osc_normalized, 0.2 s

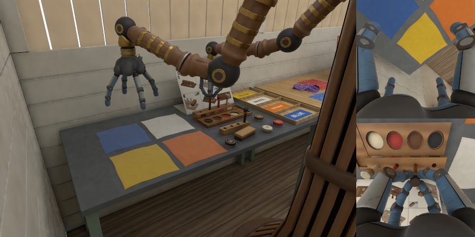R 729 -39 153, 0 0 -100, 72 70 0, 22, tips 0 -21 178, 19 -1 179, 0 20 179, -22 0 179. L 558 526 298, 0 0 -100, 0 -100 0, 195, tips 0 110 179, 110 0 179, 0 -110 179, -110 0 179. Base. Camera -364 844 640, 78 -46 -42, -51 -86 -1

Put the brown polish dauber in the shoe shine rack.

[0.000, 0.001, -0.033, 0.000, 0.000, 0.000, 0.93, 0.000, 0.000, 0.000, 0.006, -0.004, 0.006, 0.005, 0.001, 0.006, 0.007, 0.001, -0.001, 0.000, 0.000, 0.000, 0.000, 0.000, 0.000, -1.00, 0.000, 0.000, 0.000, 0.000, 0.000, 0.000, 0.000, 0.000, 0.000, 0.000, 0.000, 0.000, 0.000, 0.000, 0.000]
